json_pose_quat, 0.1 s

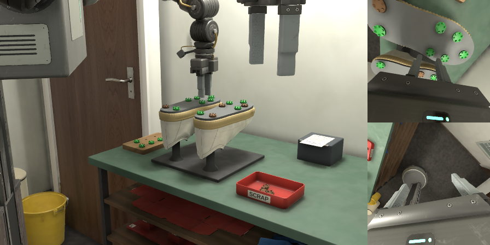R 437 -407 441, 0 0 -100, 0 -100 0, 110. L 496 405 236, 0 -1 -100, 65 76 0, 34. Camera 245 -949 508, 13 96 -26, 99 -13 -2
{"right": {"position": [0.437, -0.407, 0.441], "rotation": [0.000, 1.000, 0.000, 0.000], "gripper": 0.110}, "left": {"position": [0.496, 0.405, 0.236], "rotation": [0.002, 0.348, 0.938, -0.002], "gripper": 0.034}}

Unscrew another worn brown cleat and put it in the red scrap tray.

{"right": {"position": [0.437, -0.408, 0.440]}, "left": {"position": [0.525, 0.372, 0.247], "rotation": [0.001, 0.348, 0.938, -0.002]}}
